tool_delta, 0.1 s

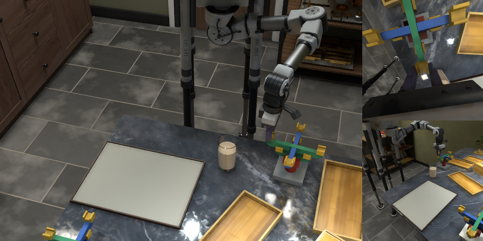R 268 1185 1205, 0 100 0, -39 0 -92, 29. Base. Camera 1358, -3 68 74, 100 4 0

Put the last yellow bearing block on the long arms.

R500501507500500500490 B500500500
